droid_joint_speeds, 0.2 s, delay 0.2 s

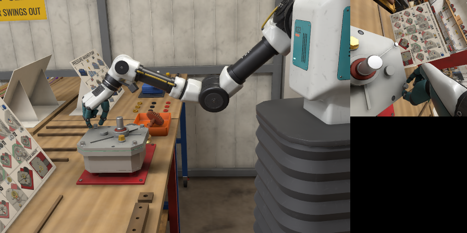R joints 36 20 77 27 -75 -41, 618 -381 1020, 16 -26 -95, 86 51 0, 12, tips 15 28 124, 15 66 126, 7 43 74, -10 40 66, -21 39 59. Torso joints 462. Base. Camera 444 833 1442, -8 -94 -32, -99 10 -4

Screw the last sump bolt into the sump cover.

[0.45, 0.11, -0.76, 0.69, -0.49, -1.46, 0.87, 0.000, 0.000, 0.000, 0.000, 0.000, 0.000, 0.000, 0.000, 0.000, 0.000, 0.000, 0.000, 0.000, 0.000, 0.000, 0.000, 0.000, 0.000, 0.00]
